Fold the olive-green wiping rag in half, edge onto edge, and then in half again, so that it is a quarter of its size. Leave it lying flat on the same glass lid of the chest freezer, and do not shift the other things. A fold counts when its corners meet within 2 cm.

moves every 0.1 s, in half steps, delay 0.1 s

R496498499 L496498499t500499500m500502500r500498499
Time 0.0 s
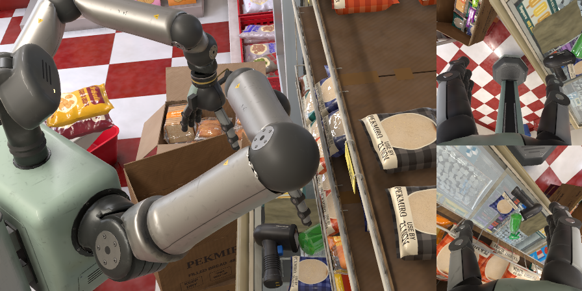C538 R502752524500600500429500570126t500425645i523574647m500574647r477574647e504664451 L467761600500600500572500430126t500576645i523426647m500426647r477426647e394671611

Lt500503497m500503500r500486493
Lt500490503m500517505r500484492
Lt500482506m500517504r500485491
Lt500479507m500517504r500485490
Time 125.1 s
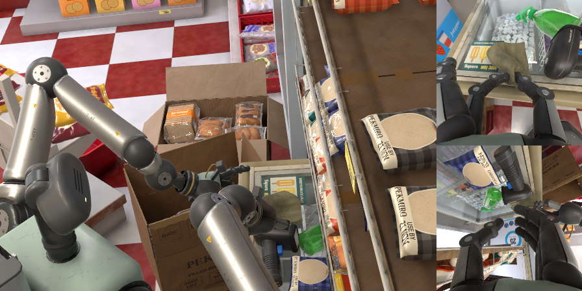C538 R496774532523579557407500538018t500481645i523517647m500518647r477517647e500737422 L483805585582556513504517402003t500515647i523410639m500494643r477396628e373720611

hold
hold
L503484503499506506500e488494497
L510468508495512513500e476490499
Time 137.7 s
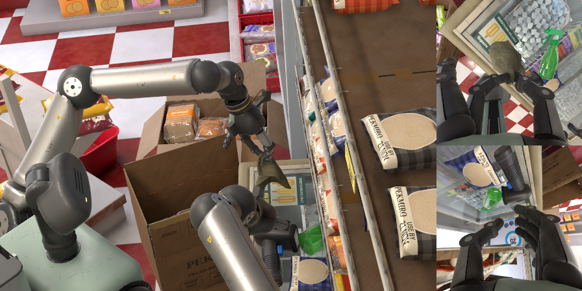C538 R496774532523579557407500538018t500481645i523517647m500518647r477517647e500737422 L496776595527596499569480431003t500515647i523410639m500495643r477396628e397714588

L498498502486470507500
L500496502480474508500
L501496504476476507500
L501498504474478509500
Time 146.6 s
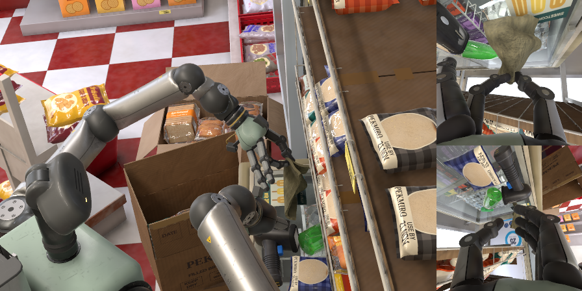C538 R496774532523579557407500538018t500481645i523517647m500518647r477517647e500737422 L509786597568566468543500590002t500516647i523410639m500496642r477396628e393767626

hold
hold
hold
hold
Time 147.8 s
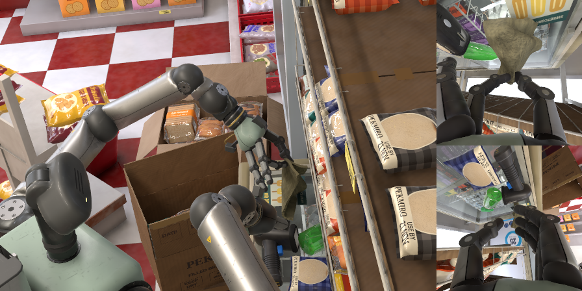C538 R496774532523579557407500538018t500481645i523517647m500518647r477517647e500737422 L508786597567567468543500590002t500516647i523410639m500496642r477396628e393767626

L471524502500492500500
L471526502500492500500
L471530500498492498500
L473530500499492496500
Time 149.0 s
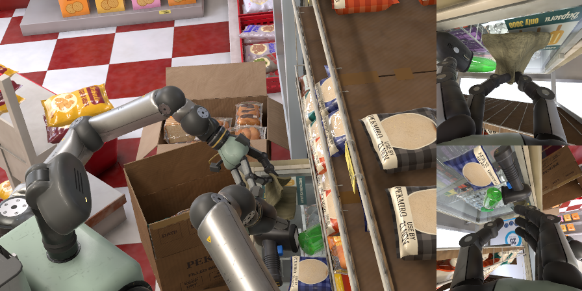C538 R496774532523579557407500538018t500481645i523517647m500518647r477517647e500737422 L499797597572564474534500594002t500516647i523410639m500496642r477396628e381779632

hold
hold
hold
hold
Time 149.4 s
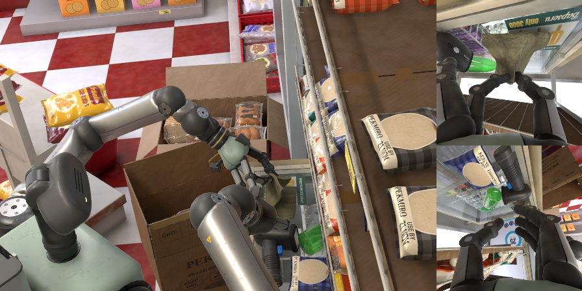C538 R496774532523579557407500538018t500481645i523517647m500518647r477517647e500737422 L499797597572564474534500594002t500516647i523410639m500496642r477396628e381779632

hold
hold
hold
hold
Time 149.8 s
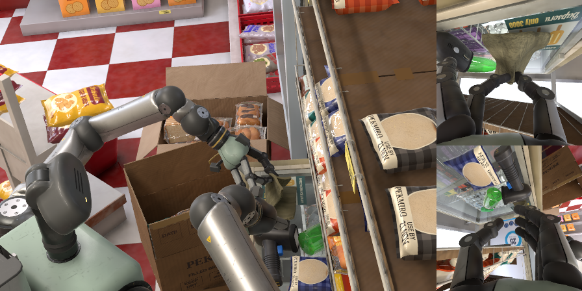C538 R496774532523579557407500538018t500481645i523517647m500518647r477517647e500737422 L499797597572564474534500594002t500516647i523410639m500496642r477396628e381779632

L511498498496498491500
L524498495492496480500
L530502494491494476500
L532500493491494474500
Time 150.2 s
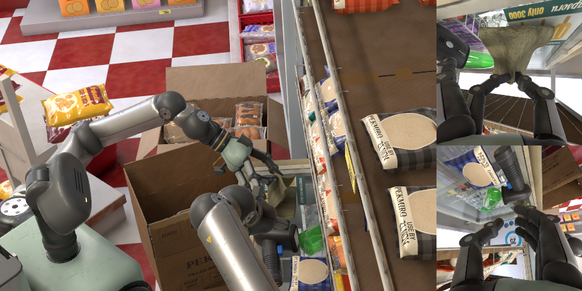C538 R496774532523579557407500538018t500481645i523517647m500518647r477517647e500737422 L502797596578556473532500595002t500516647i523410639m500496642r477396628e380783632

L534498493495496478500
L534498493497496487500
L537498492498496491500
L537498492498496491500
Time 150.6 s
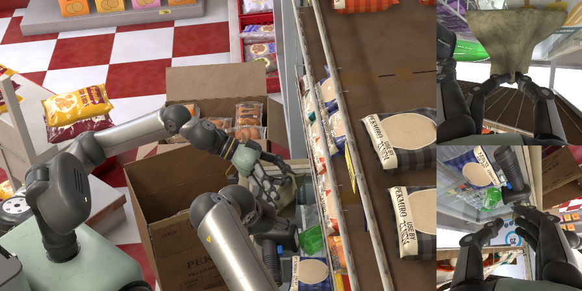C538 R496774532523579557407500538018t500481645i523517647m500518647r477517647e500737422 L510797595585545474529500596002t500516647i523410639m500496642r477396628e381791631

L530498494497496493500
L522498495499498496500
L511498498
L502498498500498498500
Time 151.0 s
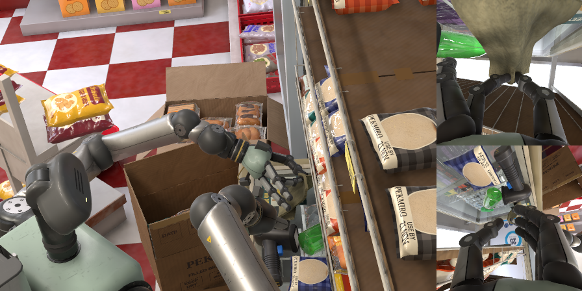C538 R496774532523579557407500538018t500481645i523517647m500518647r477517647e500737422 L517797594588541475527500596002t500516647i523410639m500496642r477396628e385793629

hold
L496498499
hold
hold
hold
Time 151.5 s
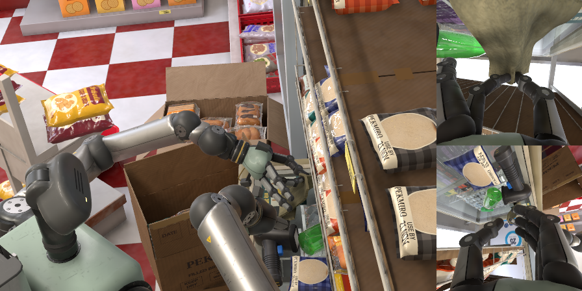C538 R496774532523579557407500538018t500481645i523517647m500518647r477517647e500737422 L517797594588540476527500596002t500516647i523410639m500496642r477396628e386793629

hold
L485500501502498511500
L475500503505496524500
L469500501508496528500
L467502503508494530500
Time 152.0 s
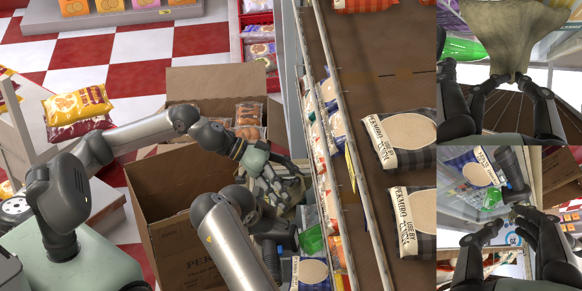C538 R496774532523579557407500538018t500481645i523517647m500518647r477517647e500737422 L514797594584550478525500597002t500516647i523410639m500496642r477396628e387789629

L469502503507494532500
L473502502509494535500
L479506502509494535500e533426481
L485508501507494532500e534422475
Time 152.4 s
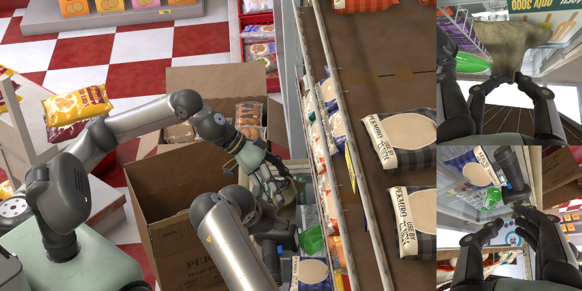C538 R496774532523579557407500538018t500481645i523517647m500518647r477517647e500737422 L508799595570570485521500598002t500516647i523410639m500496642r477396628e392777628

L487510501507494532500e538424467
L490512500507494534500e540426460
L494512501505494534500e548432451
L498510502505494532500e554440442
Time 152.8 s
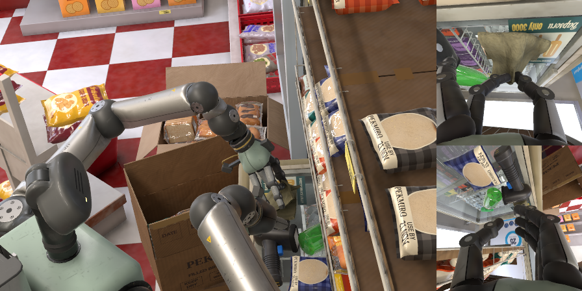C538 R496774532523579557407500538018t500481645i523517647m500518647r477517647e500737422 L506802595554584490517500599002t500516647i523410639m500496642r477396628e399760621

L500514500507496532500e558444431
L502516498505496532500e563450420
L509514498504496529500e565460408
L513510499505496524500e564474405
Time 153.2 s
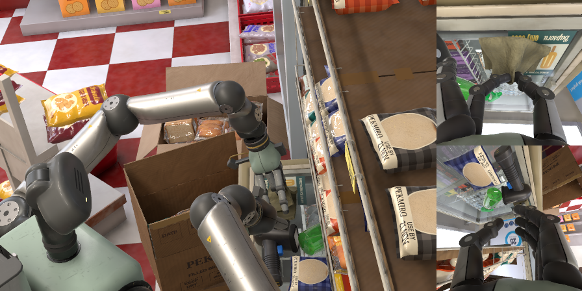C538 R496774532523579557407500538018t500481645i523517647m500518647r477517647e500737422 L506806595529596495513501599002t500516647i523410639m500496642r477396628e411748607

L508502500503498513500e538488439
hold
hold
hold
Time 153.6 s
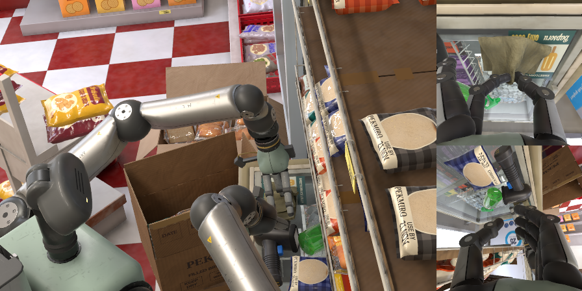C538 R496774532523579557407500538018t500481645i523517647m500518647r477517647e500737423 L508807595521598497512501599002t500516647i523410639m500496642r477396628e420744595

hold
L503506497502500502500
L509512498501500504500
L513518499499500506500e533510454
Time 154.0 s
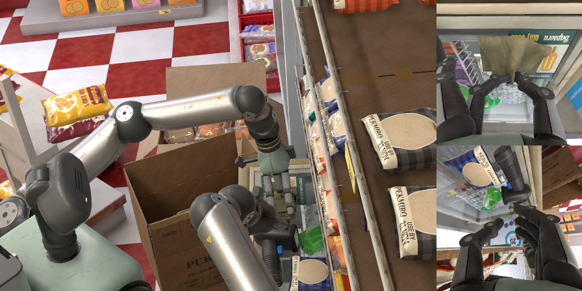C538 R496774532523579557407500538018t500481645i523517647m500518647r477517647e500737422 L508808595520598497512500599002t500516647i523410639m500496642r477396628e421744593

L512518501499500506500e531512452
L508516500e524512464
L504518499502500502500e513514480
L498516500e506506493
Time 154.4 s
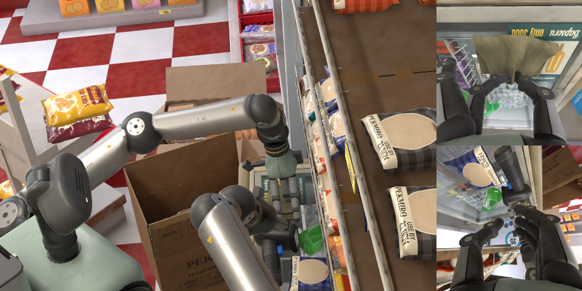C538 R496774532523579557407500538018t500481645i523517647m500518647r477517647e500737422 L511812595516599497512501599002t500516647i523410639m500496642r477396628e426747585

L496512499e502502500
hold
hold
hold
L494494501
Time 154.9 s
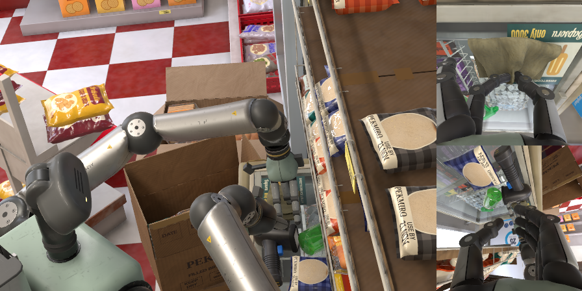C538 R496774532523579557407500538018t500481645i523517647m500518647r477517647e500737422 L511814595515599497512501599002t500516647i523410639m500496642r477396628e427747585

L492488500
L489492502e490490508
L485502501e486488515
L490508500e492496510
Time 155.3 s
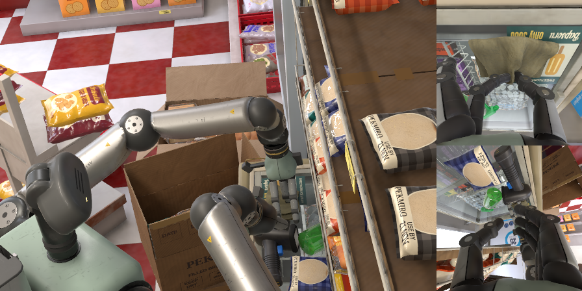C538 R496774532523579557407500538018t500481645i523517647m500518647r477517647e500737422 L511813595515599497512501599002t500516647i523410639m500496642r477396628e425745586

L494510499498500500500e499502506
L496506499e502502500
hold
hold
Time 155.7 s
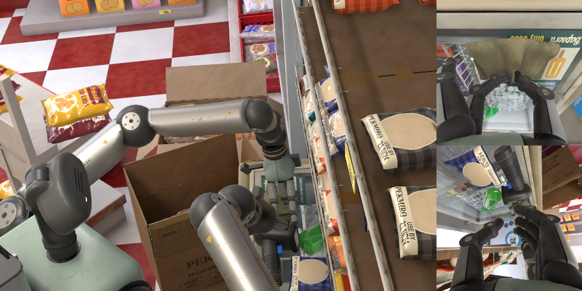C538 R496774532523579557407500538018t500481645i523517647m500518647r477517647e500737422 L510815595516599497512501599002t500515647i523410639m500496642r477396628e424744588

hold
L494494501500498498500
L489484502499494496500
L485474501499490494500e473476523
L483468502500490492500e466466523
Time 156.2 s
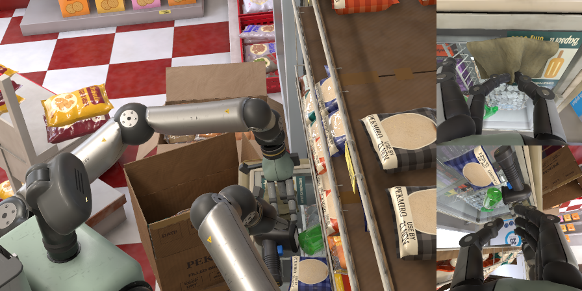C538 R496774532523579557407500538018t500481645i523517647m500518647r477517647e500737422 L509813596517599497510501600002t500515647i523410639m500496642r477396628e422743590

L481468502498488489500e461468530
L481470502498486489500e462478533
L481476504500488490500
L485482503500490492500
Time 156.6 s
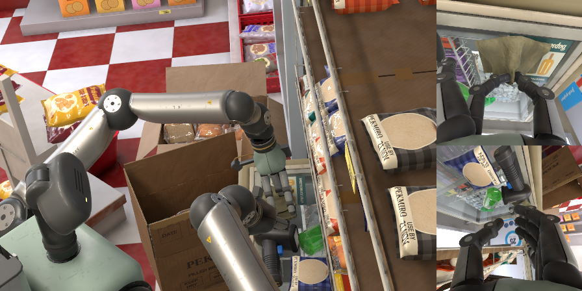C538 R496774532523579557407500538018t500481645i523517647m500518647r477517647e500737422 L506807596524597499501501600002t500515647i523410639m500496642r477396628e413736597

L490490500
hold
L498498500
hold
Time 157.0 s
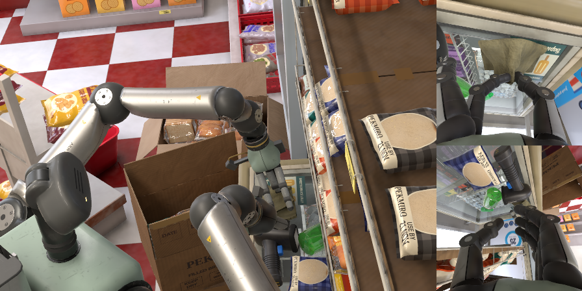C538 R496774532523579557407500538018t500481645i523517647m500518647r477517647e500737422 L504805596528596500496501600002t500515647i523410639m500496642r477396628e409735601

hold
L504504499499498504500
L513510495501496506500
L520518492500496510500
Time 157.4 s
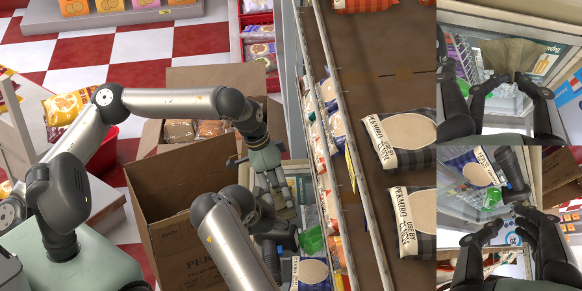C538 R496774532523579557407500538018t500481645i523517647m500518647r477517647e500737422 L505805596527596500496502600002t500515647i523410639m500496642r477396628e411735599

L518522494500496510500
L511522496500498508500
L507516497501498506500
Le515502477
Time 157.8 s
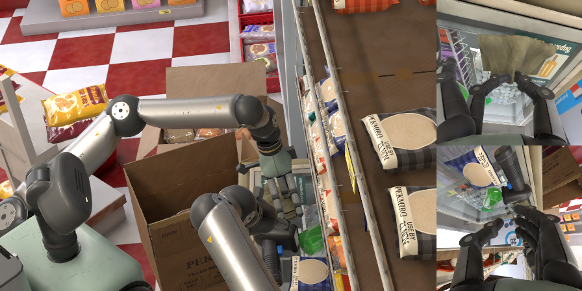C538 R496774532523579557407500538018t500481645i523517647m500518647r477517647e500737422 L508809595520598500493501600002t500515647i523410639m500496643r477396628e419739591

hold
L496498501500500500500
hold
hold
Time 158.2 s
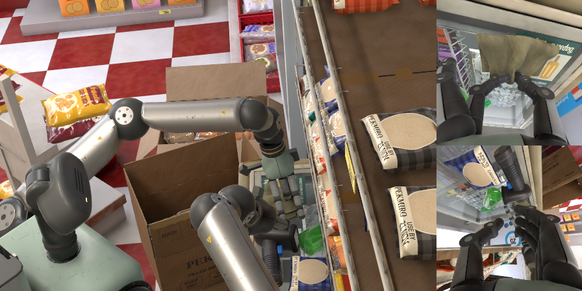C538 R496774532523579557407500538018t500481645i523517647m500518647r477517647e500737422 L509811595518598500492501600002t500515647i523410639m500496643r477396628e421739588

hold
L500504500500500502500
L502510500
L502514500500500502500
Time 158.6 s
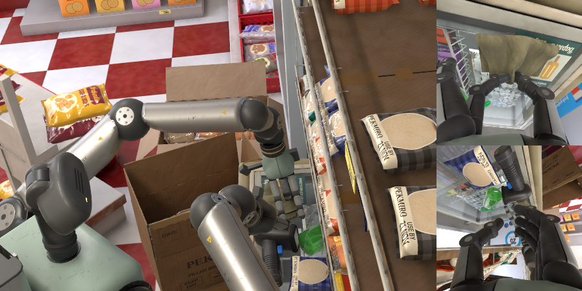C538 R496774532523579557407500538018t500481645i523517647m500518647r477517647e500737422 L509811595517599500492501600002t500515647i523410639m500496643r477396628e421739587

L498514500
L498512500
L498508502
L496506499
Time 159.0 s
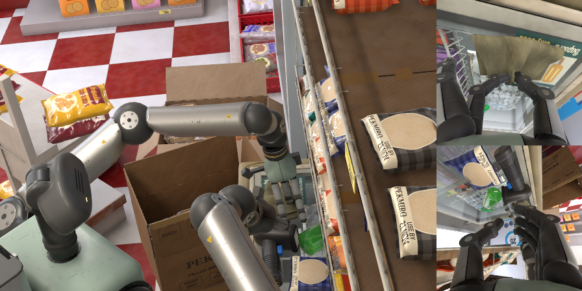C538 R496774532523579557407500538018t500481645i523517647m500518647r477517647e500737422 L510814595516599500492502600002t500515647i523410639m500496643r477396628e423741587

L496504499
hold
hold
Lt500504498m500494502
hold
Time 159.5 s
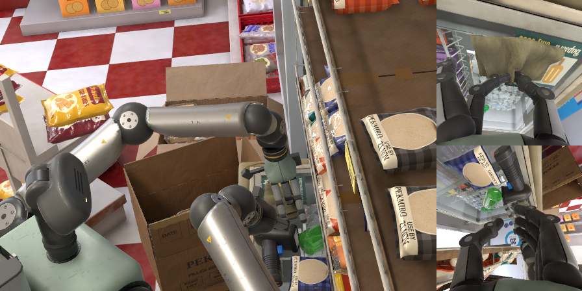C538 R496774532523579557407500538018t500481645i523517647m500518647r477517647e500737422 L510815595516599500492501600002t500515647i523410639m500496643r477396628e423741587

Lm500494502
Lt500506499m500494501
Lt500508500m500494501
Lt500508500m500494501
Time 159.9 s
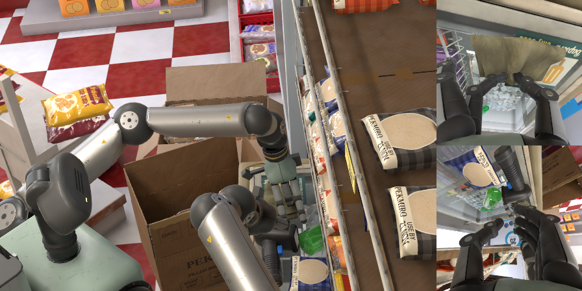C538 R496774532523579557407500538018t500481645i523517647m500518647r477517647e500737423 L510815595516599500492501600011t500518644i523410639m500489644r477396628e423741587

Lt500509501m500494502
Lt500510501m500493501
Lm500494501
Lm500494501
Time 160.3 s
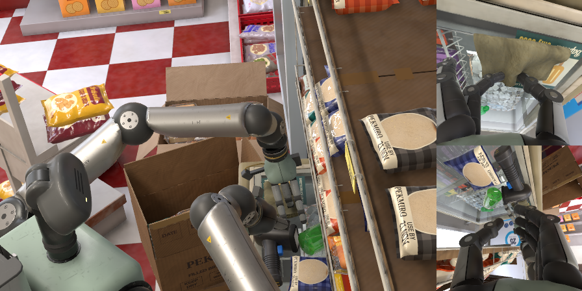C538 R496774532523579557407500538018t500481645i523517647m500518647r477517647e500737422 L510815595516599500492501600024t500525644i523410639m500484645r477396628e423741587

Lm500493501
Lm500493501
Lm500493501
Lm500493501
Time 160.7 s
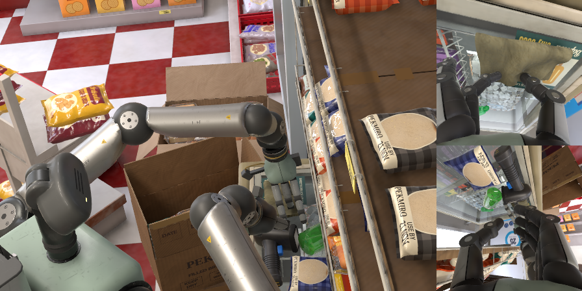C538 R496774532523579557407500538018t500481645i523517647m500518647r477517647e500737422 L510815595516599500492501600031t500528644i523410639m500479646r477396628e423741587

hold
hold
hold
L496492501
L496482501
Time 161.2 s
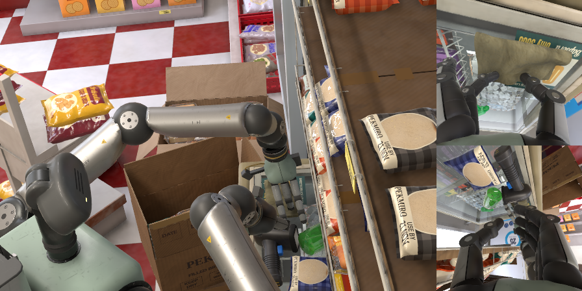C538 R496774532523579557407500538018t500481645i523517647m500518647r477517647e500737423 L510815595516599500492501600036t500528644i523410639m500474646r477396628e423741587

L494472501
L490466500500502498500
L485462501501504494500
L485462501499506494500
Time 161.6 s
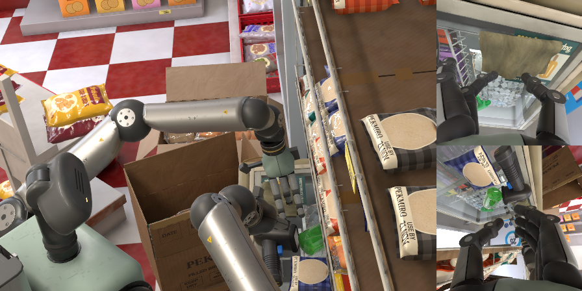C538 R496774532523579557407500538018t500481645i523517647m500518647r477517647e500737422 L509809595517599500494501600040t500530645i523410639m500472647r477396628e422739587

L489476502
hold
hold
hold
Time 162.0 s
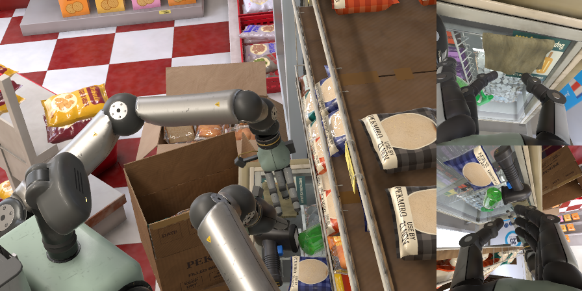C538 R496774532523579557407500538018t500481645i523517647m500518647r477517647e500737422 L508805595519598499496502600040t500530645i523410639m500472647r477396628e418736589

Lt500492500i500494495m500504500
Li500493495m500503501
Lt500492500i500493495m500503501
Lt500495500i500493494m500503501
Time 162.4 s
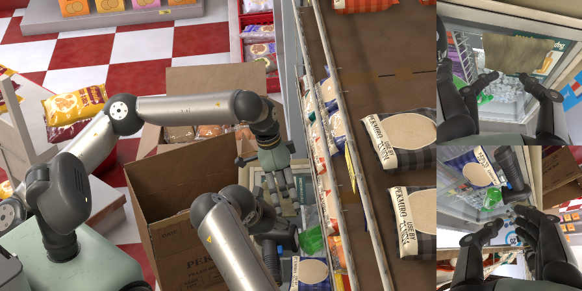C538 R496774532523579557407500538018t500481645i523517647m500518647r477517647e500737422 L508805595519598499496502600033t500525645i523405635m500475647r477396628e418736589

Li500493494m500504501
Lm500504500
Li500498498m500505500
Li500499499m500505499
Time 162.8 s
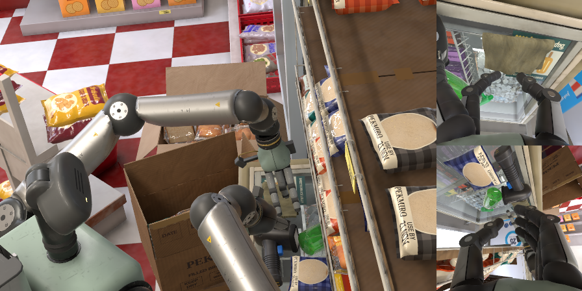C538 R496774532523579557407500538018t500481645i523517647m500518647r477517647e500737422 L508805596519598499496502600026t500522645i523398629m500478648r477396628e418736589

Lm500505499
Li500500501m500505499
Li500500501m500505500
Li500499499m500505500
